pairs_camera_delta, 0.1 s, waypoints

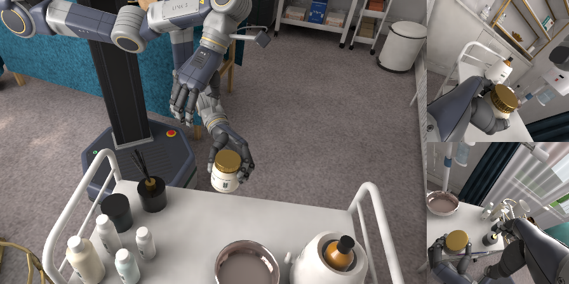R -27 -70 708, -1 72 69, -64 53 -56, 79, tips 15 -1 124, 21 94 126, 4 94 125, -13 95 122, -28 95 107. L 30 71 760, -29 82 -50, -96 -21 20, 58, tips 15 -10 124, 21 -82 125, 3 -85 125, -13 -86 122, -27 -84 110. Camera 1287, 1 -72 -69

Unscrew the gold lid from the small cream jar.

R: position x=+0 y=+0 z=+0 rotation rx=+0.2 ry=+0.2 rz=-0.3 grip=-1 thumb thumb_x=+0 thumb_y=+1 thumb_z=+0 index index_x=+0 index_y=+1 index_z=+0 middle middle_x=+0 middle_y=+1 middle_z=+0 ring ring_x=+0 ring_y=+0 ring_z=+0 little little_x=+0 little_y=+0 little_z=+0 | L: position x=-14 y=-18 z=+5 rotation rx=+0.1 ry=-5.9 rz=-5.5 grip=-14 thumb thumb_x=+3 thumb_y=-57 thumb_z=-22 index index_x=-1 index_y=+34 index_z=-9 middle middle_x=+1 middle_y=+21 middle_z=-5 ring ring_x=+1 ring_y=+10 ring_z=+0 little little_x=+0 little_y=+0 little_z=+0
